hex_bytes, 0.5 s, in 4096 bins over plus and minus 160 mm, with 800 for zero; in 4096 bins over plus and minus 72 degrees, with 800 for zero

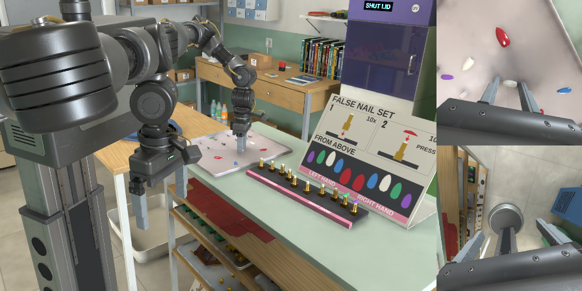R -106 392 612, 0 100 0, -49 0 -87, 110. L 90 623 1392, 0 100 1, -32 0 -95, 41. Base. Camera 1489, 0 40 92, 100 1 0

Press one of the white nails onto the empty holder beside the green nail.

80080080080080080000081080E74A800800800C75800800800
